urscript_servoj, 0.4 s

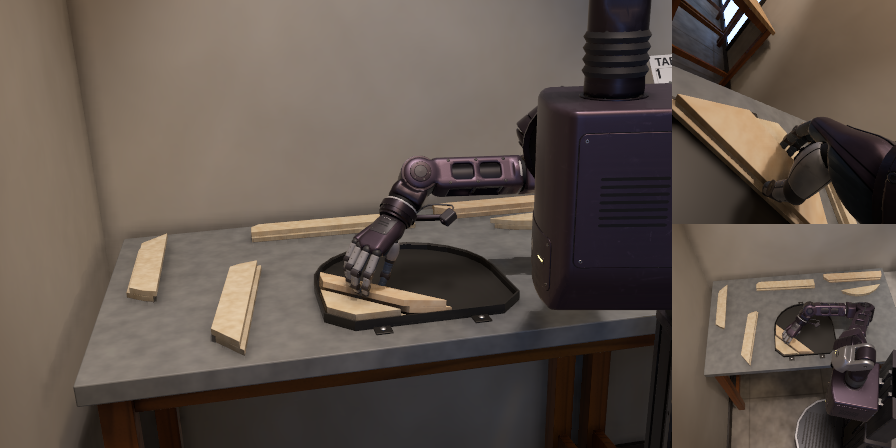R joints -40 60 33 118 100 -57 -62, 336 -318 38, 22 7 -97, 49 85 18, 43, tips 13 12 105, 19 68 105, 3 68 105, -11 65 102, -23 63 92. Torso joints 653. Base. Camera 253 804 527, 12 -94 -32, -99 -11 -5
servoj([-0.6988, 1.0481, 0.5830, 2.0681, 1.7484, -0.9967, -1.0879])
rq_move(118)
set_thumb([0.013, 0.012, 0.105])
set_index([0.019, 0.068, 0.105])
set_middle([0.003, 0.068, 0.105])
set_ring([-0.011, 0.065, 0.102])
set_little([-0.023, 0.063, 0.092])
set_torso([0.653])
set_base([0.000, 0.000, 0.0000])

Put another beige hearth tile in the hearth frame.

servoj([-0.6941, 1.0389, 0.5780, 2.0641, 1.7460, -0.9923, -1.1218])
rq_move(165)
set_thumb([0.015, 0.049, 0.092])
set_index([0.018, 0.047, 0.101])
set_middle([0.003, 0.056, 0.102])
set_ring([-0.010, 0.062, 0.101])
